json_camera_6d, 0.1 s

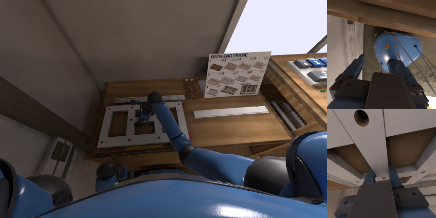R -155 64 743, -50 52 69, 9 83 -56, 39. L -230 376 661, 0 56 83, 100 -6 4, 94. Base. Head -4 56. Camera 1502, 0 -56 -83
{"right": {"position": [-0.155, 0.064, 0.743], "rotation": [0.862, 0.218, 0.458, 0.087, 0.827, -0.556], "gripper": 0.039}, "left": {"position": [-0.230, 0.376, 0.661], "rotation": [-0.076, -0.828, 0.556, 0.997, -0.063, 0.041], "gripper": 0.094}, "base": [0.000, 0.000, 0.000], "head": [-0.073, 0.978]}

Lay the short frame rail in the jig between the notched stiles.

{"right": {"position": [-0.155, 0.065, 0.745], "rotation": [0.867, 0.214, 0.451, 0.086, 0.826, -0.558], "gripper": 0.052}, "left": {"position": [-0.230, 0.376, 0.661], "rotation": [-0.076, -0.828, 0.556, 0.997, -0.064, 0.041], "gripper": 0.094}, "base": [0.000, 0.000, 0.000], "head": [-0.074, 0.978]}
